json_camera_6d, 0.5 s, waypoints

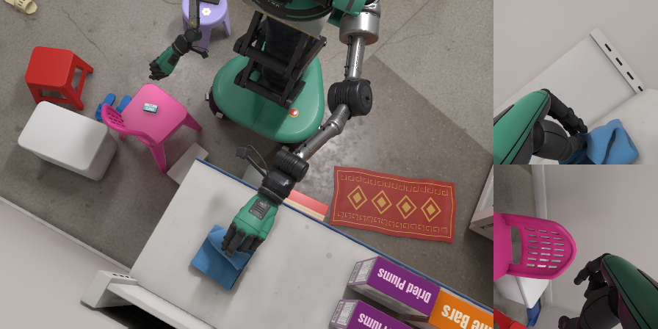R -363 -374 1779, -78 0 62, -22 94 -27, 34, tips 15 13 125, 15 80 126, 7 43 74, -10 40 66, -21 39 60. L -38 180 990, -41 76 50, 38 -36 85, 0, tips 12 -38 124, 24 -49 125, 6 -52 126, -10 -43 56, -22 -42 51. Camera 2189, 2 -28 -96
{"right": {"position": [-0.363, -0.374, 1.779], "rotation": [0.585, 0.346, 0.734, -0.216, 0.938, -0.270], "gripper": 0.034, "thumb": [0.015, 0.013, 0.125], "index": [0.015, 0.080, 0.126], "middle": [0.007, 0.043, 0.074], "ring": [-0.010, 0.040, 0.066], "little": [-0.021, 0.039, 0.060]}, "left": {"position": [-0.038, 0.180, 0.990], "rotation": [-0.831, -0.539, 0.139, 0.376, -0.361, 0.853], "gripper": 0.000, "thumb": [0.012, -0.038, 0.124], "index": [0.024, -0.049, 0.125], "middle": [0.006, -0.052, 0.126], "ring": [-0.010, -0.043, 0.056], "little": [-0.022, -0.042, 0.051]}}

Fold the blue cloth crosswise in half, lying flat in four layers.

{"right": {"position": [-0.363, -0.374, 1.779], "rotation": [0.580, 0.349, 0.736, -0.219, 0.937, -0.271], "gripper": 0.034, "thumb": [0.015, 0.012, 0.125], "index": [0.015, 0.081, 0.126], "middle": [0.007, 0.043, 0.074], "ring": [-0.010, 0.040, 0.066], "little": [-0.022, 0.039, 0.059]}, "left": {"position": [-0.015, 0.144, 0.985], "rotation": [-0.831, -0.538, 0.142, 0.502, -0.612, 0.611], "gripper": 0.000, "thumb": [0.019, -0.073, 0.106], "index": [0.018, -0.032, 0.117], "middle": [0.005, -0.034, 0.115], "ring": [-0.010, -0.041, 0.056], "little": [-0.021, -0.041, 0.051]}}
